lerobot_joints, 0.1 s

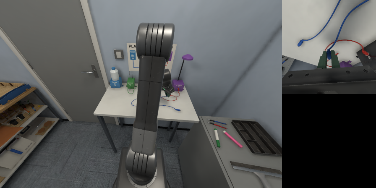R joints 11 31 99 -25 36 60, 530 -207 973, 22 -29 -93, 79 61 0, 11. Torso joints 455. Base. Head 1 41. Camera -84 1 1505, 76 2 -65, 2 -100 0
{"j1.pos": 10.9, "j2.pos": 30.9, "j3.pos": 99.1, "j4.pos": -24.6, "j5.pos": 36.2, "j6.pos": 59.6, "grip.pos": 10, "t1.pos": 455.0, "forward.pos": 0.0, "left.pos": 0.0, "turn_left.pos": 0.0, "pan.pos": 1.1, "tilt.pos": 40.5}

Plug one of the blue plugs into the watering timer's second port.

{"j1.pos": 7.6, "j2.pos": 30.8, "j3.pos": 98.2, "j4.pos": -18.1, "j5.pos": 33.6, "j6.pos": 42.4, "grip.pos": 0, "t1.pos": 455.0, "forward.pos": 0.1, "left.pos": 0.0, "turn_left.pos": 0.0, "pan.pos": 1.1, "tilt.pos": 40.5}
